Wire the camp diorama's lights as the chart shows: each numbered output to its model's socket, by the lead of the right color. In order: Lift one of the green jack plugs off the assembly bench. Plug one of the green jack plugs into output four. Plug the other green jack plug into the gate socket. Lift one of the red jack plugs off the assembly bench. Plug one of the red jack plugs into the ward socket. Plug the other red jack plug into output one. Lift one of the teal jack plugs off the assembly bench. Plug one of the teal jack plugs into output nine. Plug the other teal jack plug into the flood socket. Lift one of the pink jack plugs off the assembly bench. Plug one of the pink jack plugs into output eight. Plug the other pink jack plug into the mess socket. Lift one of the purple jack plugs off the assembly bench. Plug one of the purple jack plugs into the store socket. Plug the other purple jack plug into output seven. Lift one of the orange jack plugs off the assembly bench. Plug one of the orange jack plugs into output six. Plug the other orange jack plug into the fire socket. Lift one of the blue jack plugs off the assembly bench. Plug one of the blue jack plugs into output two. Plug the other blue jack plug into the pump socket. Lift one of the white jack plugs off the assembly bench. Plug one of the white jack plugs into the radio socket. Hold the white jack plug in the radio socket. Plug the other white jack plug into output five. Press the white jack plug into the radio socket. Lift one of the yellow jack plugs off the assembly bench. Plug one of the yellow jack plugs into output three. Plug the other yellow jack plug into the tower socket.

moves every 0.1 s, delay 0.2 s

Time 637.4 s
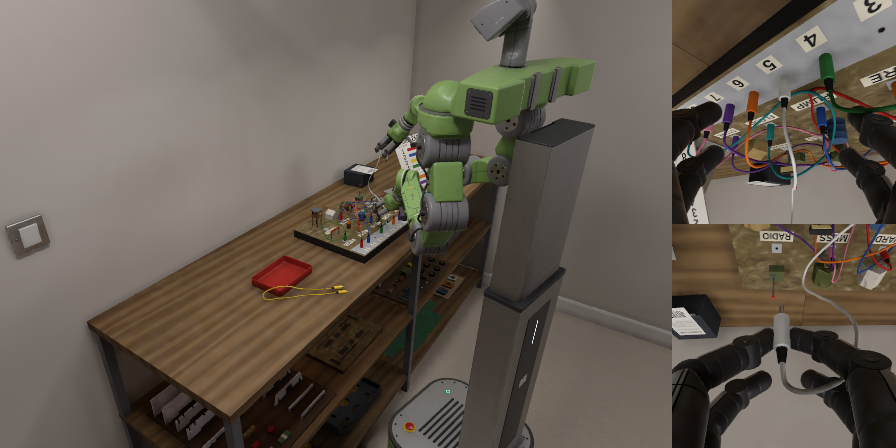C528 R548660709452582532444500417004t518489646i518509646m482521646r482482646e617651636 L554702656485579560403500476091t518553647i518447647m482445646r482553647e569667543

R480545515 L491461485500499499500
R481545515500502499500 L480465481499497499500
R484548513502501500500 L467474478498495498500
R487548511503500501500 L458483476498493498500
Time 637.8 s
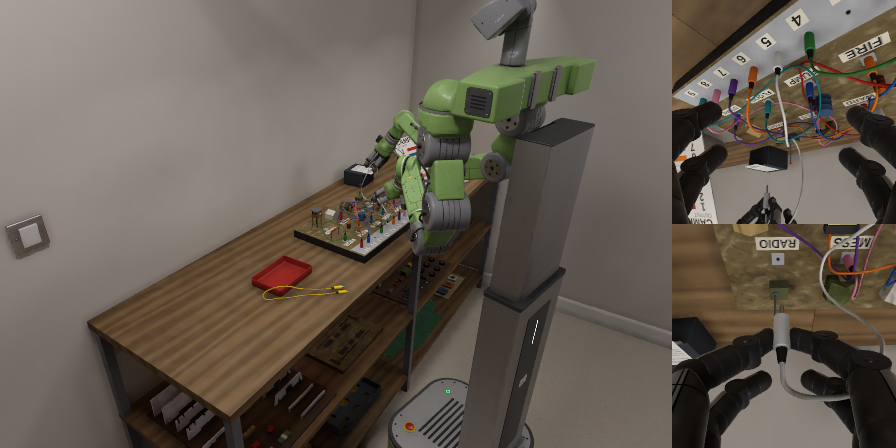C528 R540680717457586529442499419003t518489646i518509645m482521646r482482646e612649640 L551687650485579560403501475090t518553647i518447647m482447647r482553647e569665541

R493548507 L455488473497491498500
R498543503502500501500 L456487471496490499500
R501533500 L457488470496488500500
R501521500 L457490469497486501500
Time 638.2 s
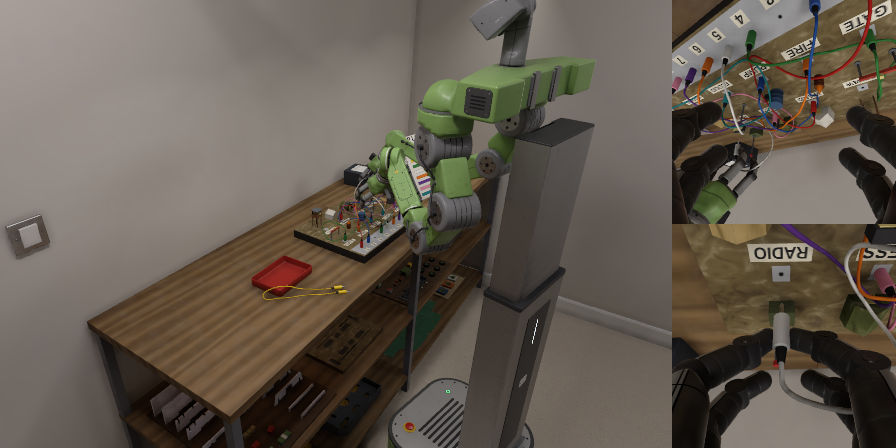C528 R534700721457585531442500419003t518489646i518508645m482521646r482482646e609653642 L534680640482581555407503464090t518553647i518447647m482447647r482553647e568663539

R501511499 L458491466499486502500
L462492467500488502500
L477495479500493502500
L492498492
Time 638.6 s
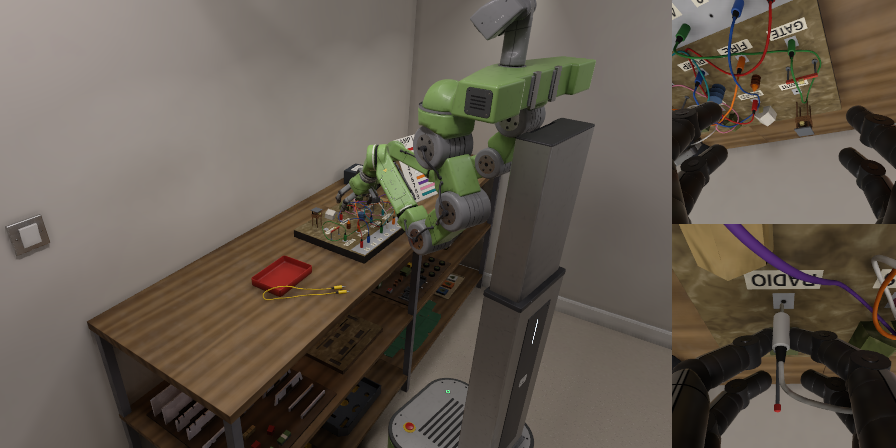C528 R535709722457584532442501419003t518489646i518508645m482521646r482482646e610655642 L516676626472582549415501448090t518553647i518447647m482447647r482553647e568661537

hold
hold
L500499499500499500500
hold
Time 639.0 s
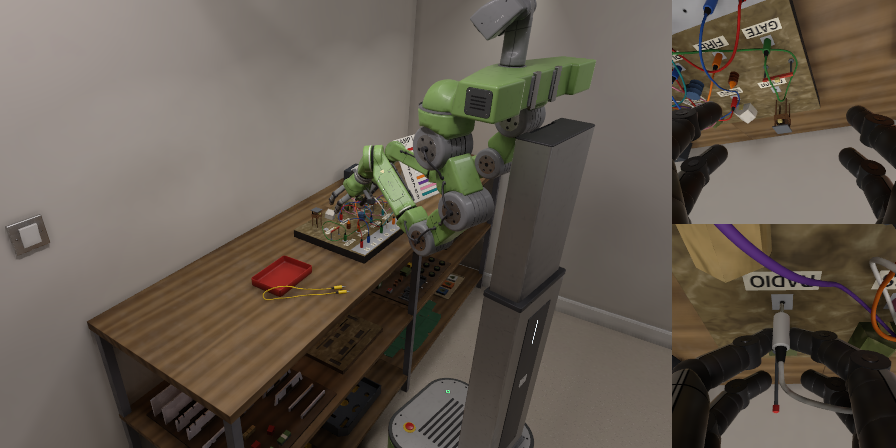C528 R534709721457584532442501419003t518489646i518508645m482521646r482482646e610655641 L512675622469582548417500445090t518553647i518447647m482447647r482553647e569661536

R501499500
L501500499
hold
hold
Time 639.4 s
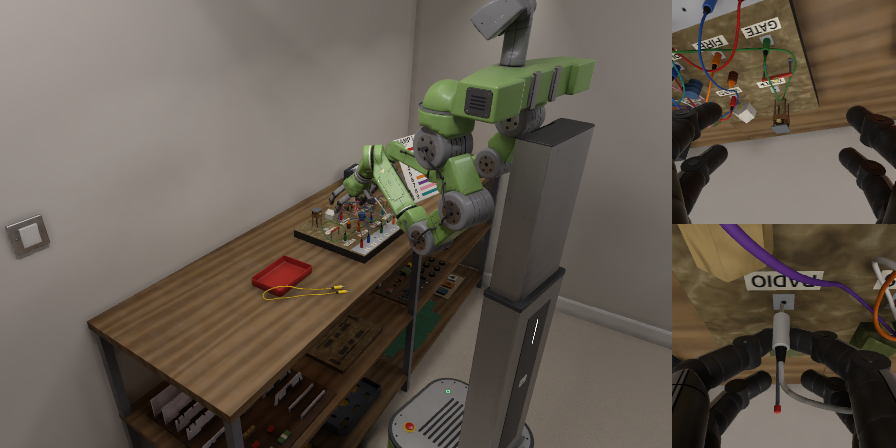C528 R535709722457584532442501419003t518489646i518508645m482521646r482482646e610655641 L511675622468582547417500444090t518553647i518447647m482447647r482553647e568661536

hold
R499499498503499502500
R499500497505498504500
R500501497503498503500
R500502499501499501500
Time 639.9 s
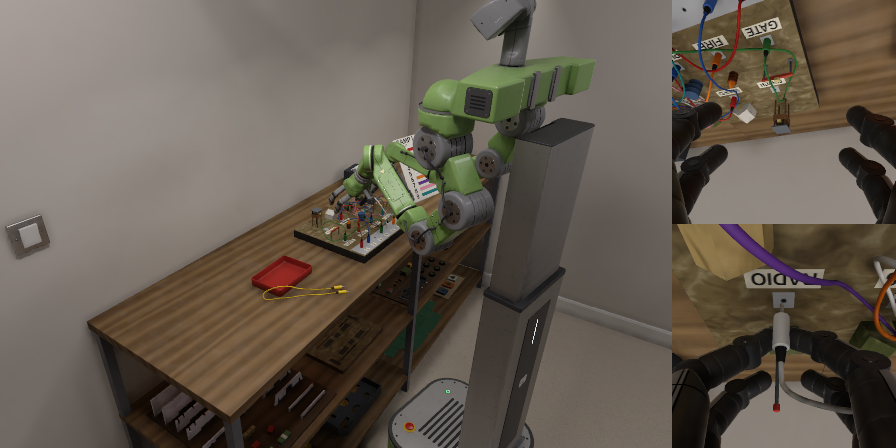C528 R534709722455583534442502418003t518489646i518508645m482521646r482482646e610656641 L511675622468582547417500444090t518553647i518447647m482447647r482553647e568661536

R498503501
R497504501
R498504501
R501505499
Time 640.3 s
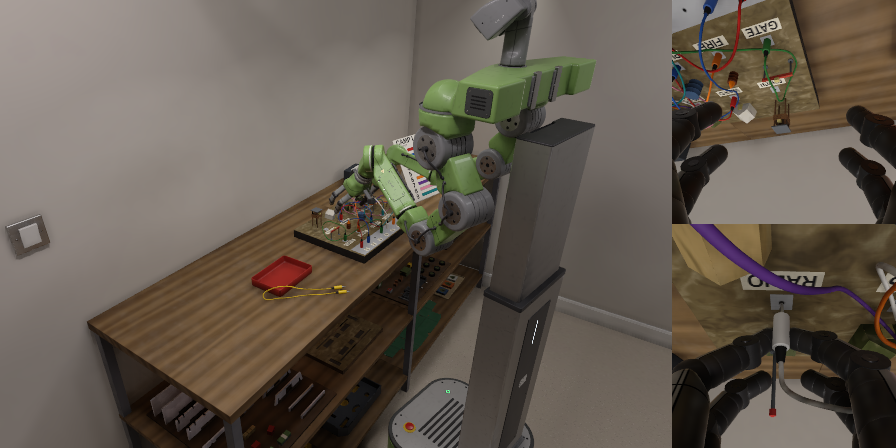C528 R533710722453581534443502418003t518489646i518508645m482521646r482482646e611657640 L512675622468582547417500444090t518553647i518447647m482447647r482553647e568661536

hold
R501500499
hold
hold
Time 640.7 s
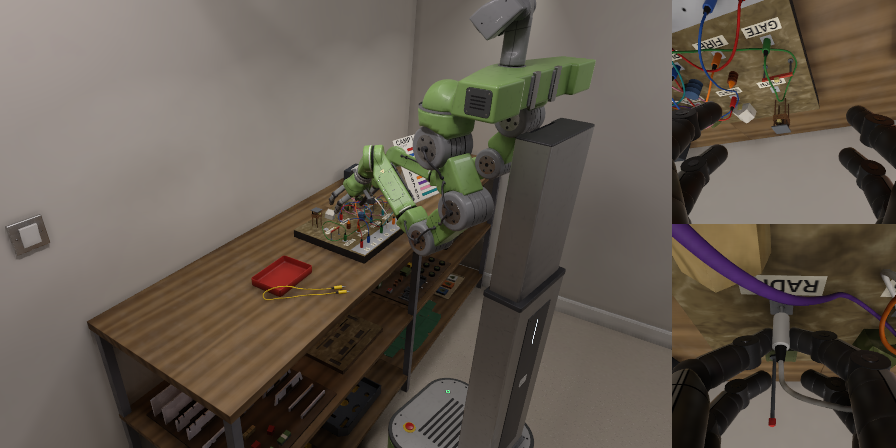C528 R533712722453581534444502418003t518489646i518508645m482521646r482482646e611657640 L511675622468582547417500444090t518553647i518447647m482447647r482553647e569661536

R500502499
R500504499
R500506499
R501507499
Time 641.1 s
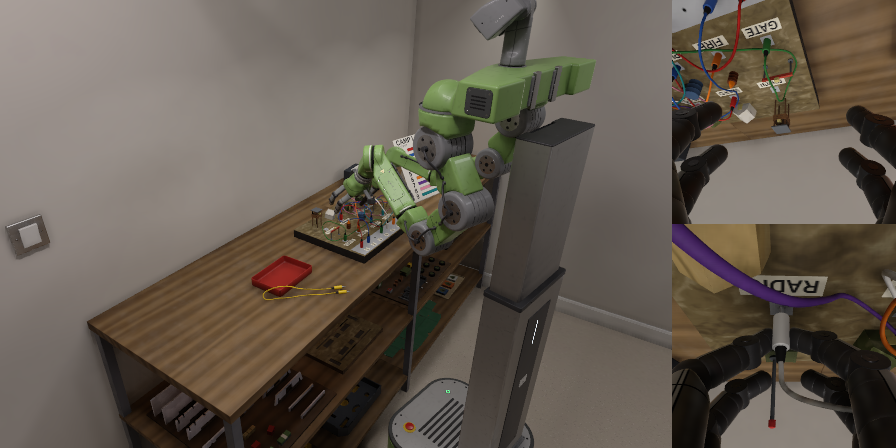C528 R533712722453581535443502418003t518489646i518508645m482521646r482482646e611657640 L511675622468582547417500444090t518553647i518447647m482447647r482553647e568661536

R501508499
R501509498
hold
hold
